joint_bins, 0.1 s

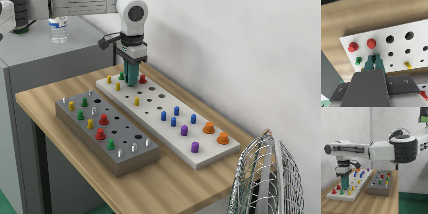R joints -62 78 89 79 -78 -89 -17, 838 181 842, 0 0 -100, 0 -100 0, 11. Torso joints 355. Base. Camera 120 -882 1560, 52 66 -54, 80 -59 5

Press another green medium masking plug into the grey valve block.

127 130 126 130 126 125 127 0 128 128 128 128
